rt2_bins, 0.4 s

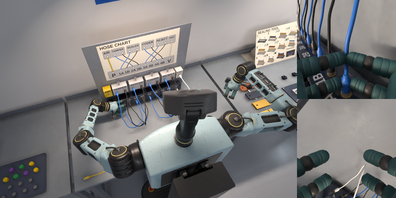R 331 -459 221, 9 11 -99, -76 65 0, 40, tips 19 -28 112, 19 28 113, -19 28 112, -19 -28 112. L 551 144 66, 2 -82 -57, 0 57 -82, 0, tips 19 7 109, 19 -8 109, -19 -12 108, -19 12 108. Base. Camera -186 193 1115, 58 -17 -80, -33 -94 -4

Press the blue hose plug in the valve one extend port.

0 128 128 128 128 128 128 165 128 128 128 128 128 128 128 128 128 128 128 128 128 128 128 128 128 128 194 128 142 132 128 112 134 128 115 133 128 141 134 128 128 128
